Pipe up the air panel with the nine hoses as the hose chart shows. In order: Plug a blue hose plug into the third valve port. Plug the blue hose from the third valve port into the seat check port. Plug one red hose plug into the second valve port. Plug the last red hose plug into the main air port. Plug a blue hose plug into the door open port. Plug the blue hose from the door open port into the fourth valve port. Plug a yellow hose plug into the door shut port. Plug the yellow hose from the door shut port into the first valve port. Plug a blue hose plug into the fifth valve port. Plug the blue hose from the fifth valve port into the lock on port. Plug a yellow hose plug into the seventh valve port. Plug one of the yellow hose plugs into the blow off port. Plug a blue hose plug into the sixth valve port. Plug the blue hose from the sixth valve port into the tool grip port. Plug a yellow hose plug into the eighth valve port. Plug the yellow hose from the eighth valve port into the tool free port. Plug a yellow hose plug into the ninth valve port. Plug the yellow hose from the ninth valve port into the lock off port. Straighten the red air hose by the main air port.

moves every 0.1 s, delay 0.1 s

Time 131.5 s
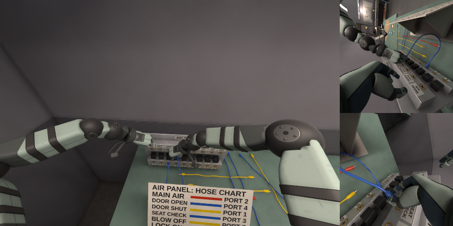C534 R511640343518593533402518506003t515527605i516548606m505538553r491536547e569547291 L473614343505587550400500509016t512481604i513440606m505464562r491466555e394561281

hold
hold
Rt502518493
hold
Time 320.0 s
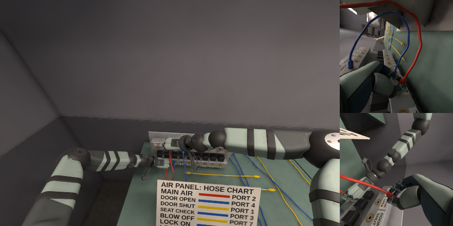C534 R501618339490588547402484508009t512527605i521548606m506550605r492536547e588550286 L496675349517587545402514511004t514473604i514452606m505462552r491464547e420589302

hold
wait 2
L501499500
hold
L500500500
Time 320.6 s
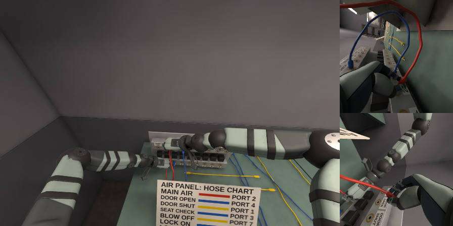C534 R501618339490588547402484508009t513527605i520548606m506550604r492536547e588550286 L496675350518587545402514511004t514473604i514452606m505462552r491464547e420589302

L500500500
L500499500
L500499500
L500499501
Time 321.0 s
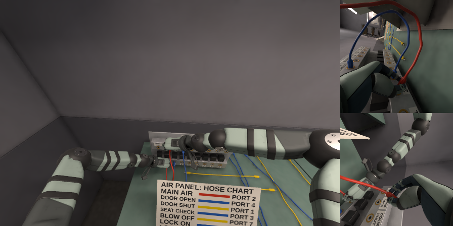C534 R501618339490588547402484508009t513527605i520548606m506550604r492536547e588550286 L496675350518587545402514511004t514473604i514452606m505462552r491464547e420589302

L501499501
hold
hold
hold
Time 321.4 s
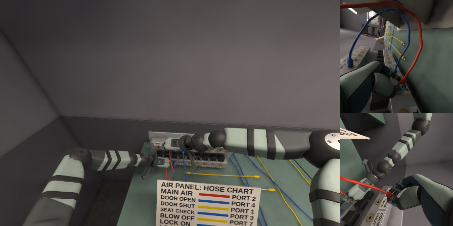C534 R501618339490588547402484508009t513527605i520548606m506550604r492536547e588550286 L496675351518587545402514511004t514473604i514452606m505462552r491464547e420589303

hold
hold
hold
L500499500
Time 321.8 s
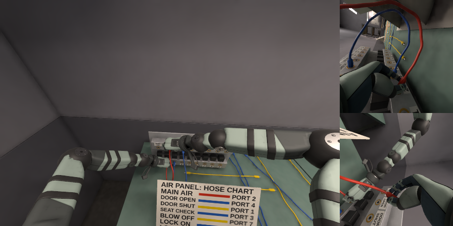C534 R501618339490588547402484508009t513527605i520548606m506550604r492536547e588550286 L496675351517587545402514511003t514473604i514452606m505462552r491464547e420589303

L500498500
L500497500501500500500
L500497500
L500497500
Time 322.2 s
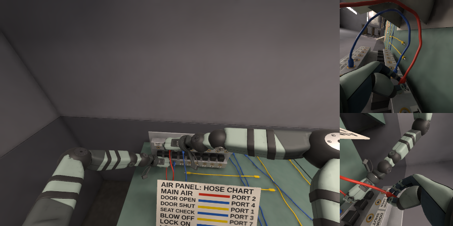C534 R501618339490588547402484508009t513527605i520548606m506550604r492536547e588550286 L496675351518587546402514511003t515473604i514452606m505462552r491464547e420589303

Rt501512497i498493498m499496499 L501497500501500500500
L501497500501499500500
L500497500t499490497
hold
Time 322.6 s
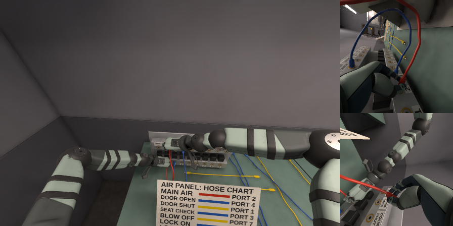C534 R501618339490588547402484508009t512528605i520548606m505551605r492536547e588550286 L496674351517587547402514510003t515473604i514452606m505462552r491464547e420588303

L500498500
hold
L500499500501500500500
hold
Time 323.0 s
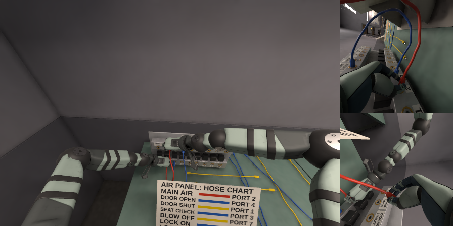C534 R501618339490588547402484508009t512528605i520548606m505551605r492536547e588550286 L496674351517587547402514510003t515473604i514452606m505462552r491464547e420588303

L500499500
Lt500484494i502517493m500500501r500500501
Lt501476490i504524488
Li504525488
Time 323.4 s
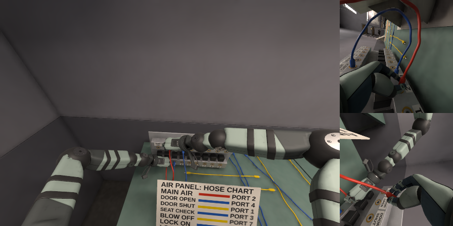C534 R501618339490588547402484508009t512528605i520548606m505551605r492536547e588550286 L496674351517587547402514510003t515473604i514452606m505462553r491464547e420588303

Lt501476490
Lr500500499
L500498501m500500499
L499498502
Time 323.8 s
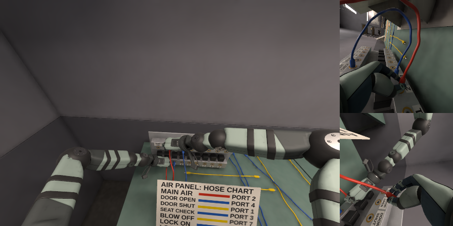C534 R501618339490588547402484508009t512528605i520548606m505551605r492536547e588550286 L496674351517587547402514511002t515473604i514453606m505462553r491464547e420588303

hold
Rt500512496i499494497m500494497 L499498502
L500498503
L500498504
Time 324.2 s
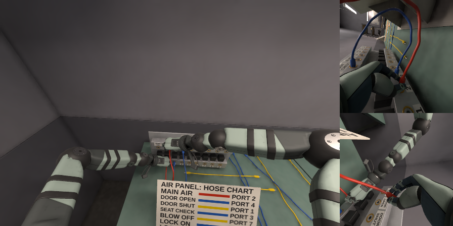C534 R501618339490588547402484508008t512528605i520548606m505551605r492536547e587550286 L496673352517587547402514511002t515472604i514453606m506462552r491464547e420588303

L500499503
L499499503
L499499503
L500499504
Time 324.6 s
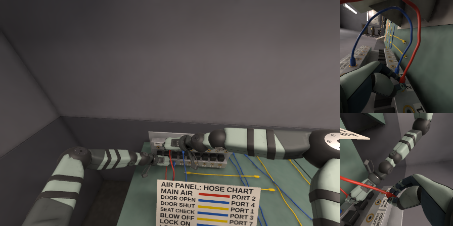C534 R501618339490588547402484508008t511528605i520547605m506551605r492536547e587550286 L496673353517587547402514511002t515472604i514453606m506462552r491464547e420588303

L500499504
R500500500 L499499505t499476490i504525487
L499499505
L500499506
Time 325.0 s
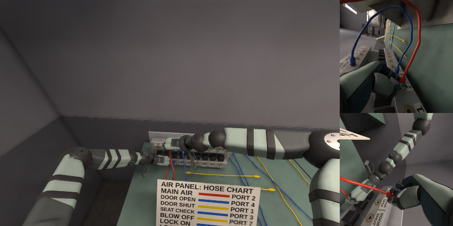C534 R501618340490587547402484508008t511528605i520547605m506551605r492536547e587550287 L496673353517587547402514511002t515472604i514453606m506462552r491464547e421589304

hold
L500498506
hold
Rt502511497i499496499
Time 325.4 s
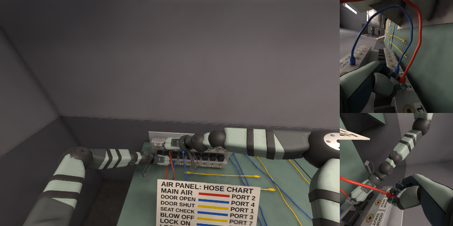C534 R501618340490587547402484508008t511529605i520547605m506551605r492536547e587550287 L496674354517587546402514511002t516472604i515453606m506462552r491464547e421589304

hold
hold
hold
Ri500498500m500500501
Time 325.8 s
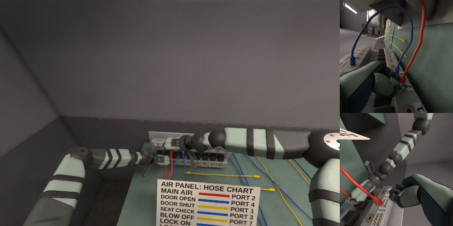C534 R501618340490587547402484508000t513536603i519544604m505546603r492536547e587550287 L496674354517587546402514511002t516472604i515453606m506462552r491464547e421589304

Rt500495502i501501501m500504503r500498508 L500499506
Rt500499502i501498501m500500503 L500500500500500500500
Ri500497500m500498501
Rt500503501m500495500
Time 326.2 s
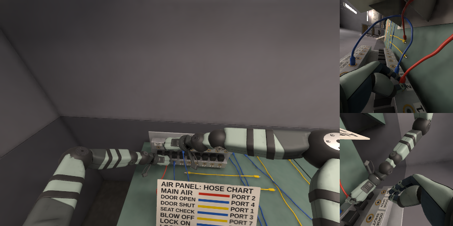C534 R501618340490588547402484508000t513534604i520545606m505548605r492534554e587550287 L496674354517587546402514511002t515472604i514453606m506462552r491464547e421589304

Rt500501500m500498500
Rt501506498i499496499m500498499
Rt501510496i499494498m500496498r500500497
Rt501511496m500495498
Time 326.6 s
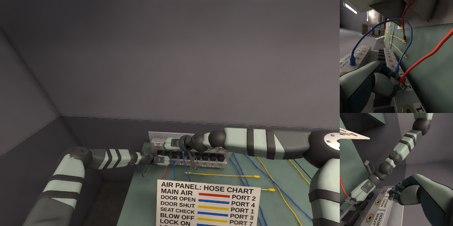C534 R501618340490588547402484508000t513536605i520543606m505544605r492534555e587550286 L496674353517587546402514511002t515472604i514453606m506462552r491464547e421588303

hold
Ri498495498r500500498 L501499502
Rr500500498 L501499503
Rr500500498
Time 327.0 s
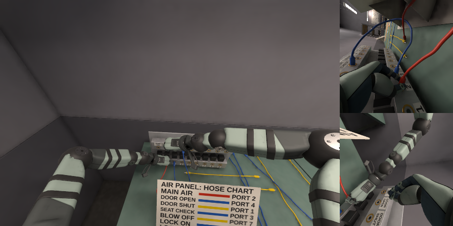C534 R501618340490587547402484508000t512537604i520542605m506543605r492534551e588550286 L496674353517587546402514511002t515472604i514453606m506462552r491464547e421588304

Rr500500498 L501499504
Rr500500498
Rr500501498
Rr500501498 L500499504
hold
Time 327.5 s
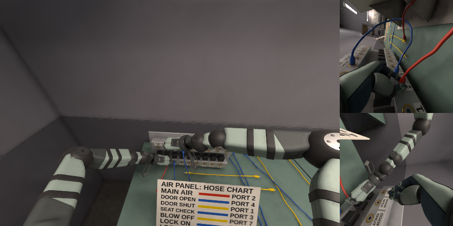C534 R501618340490587547402484508000t512537604i520542605m506543605r492534549e588550287 L496674354517587546402514511002t515472604i514453606m506462552r491464547e422589304

Rr500501499
hold
Lt498477490
hold
hold
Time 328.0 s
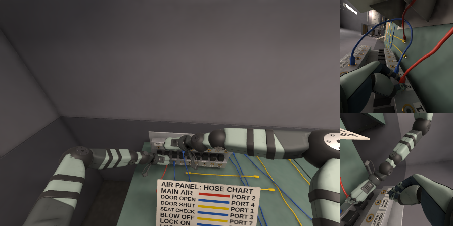C534 R501618340490587547402484508000t512537604i520542605m506543605r492536547e587550287 L496674354518587546402514511002t515472604i514453606m506462552r491464547e422589304

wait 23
Lt499473487i505529483
L501499505t499472487i505530482
L501499506
hold
L500499507
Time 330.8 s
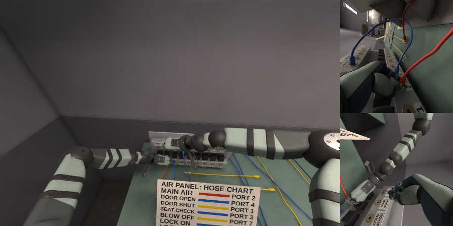C534 R501618340490587547402484508000t512537604i520542605m506543605r492536547e588550287 L496674354518587545402514511002t515473604i514453606m506462552r491464547e422589304

hold
L500499508
L501499507
hold
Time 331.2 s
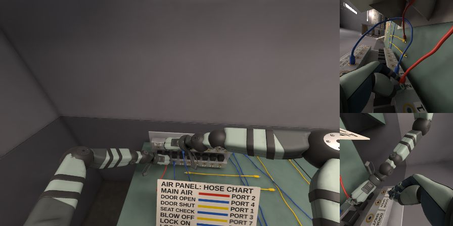C534 R501618340490587547402484508000t512537604i520542605m506543605r492536547e587550287 L496674355518587545402514511002t515473604i514453606m506462552r491464547e422589304

L500499506
L500499507
hold
L501499508
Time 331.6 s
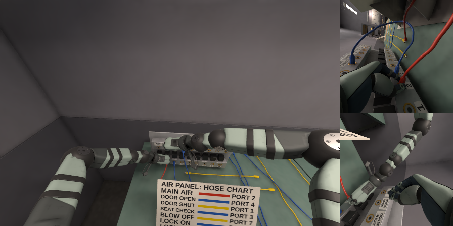C534 R501618340490587547402484508000t512537604i520542605m506543605r492536547e588550287 L496674355518587545402514511002t515473604i514453606m506462552r491464547e423589305

hold
L500499508
hold
hold
hold
hold
hold
hold
hold
hold
hold
hold
Lt498472487
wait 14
L500499507t497473488i505528484
L500499506t496475489i504526486
L500499504t496476490i504525487
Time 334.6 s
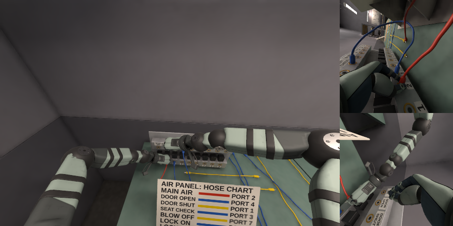C534 R501618340490587547402484508000t512537604i520542605m506543605r492536547e588550287 L497674356518588545402514511002t515473604i514453606m506462552r491464547e423589305

L500499503t496477490i504524487
L500499502t496478491i504523488
L500499501t496479491
L500498500
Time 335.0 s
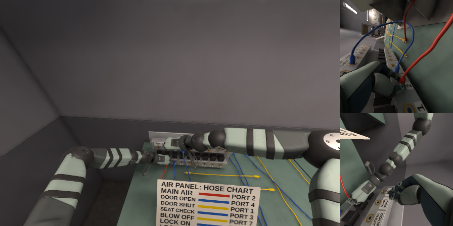C534 R501618340490588547402484508000t512537604i520542605m506543605r492536547e587550287 L496674355517587546402514511002t514473604i514453606m506462552r491464547e422588304

L500498499
L500498498t497480492i504522489
L500498497t498480492
L500498496
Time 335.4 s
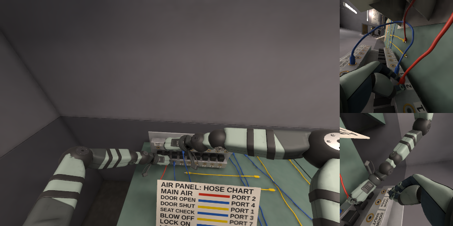C534 R501618339490588547402484508000t512537604i520542605m506543605r492536547e587550286 L496674354517587546402514511003t512473604i514453606m506462552r491464547e421588303

L500498494
L500498493
L500498493
hold
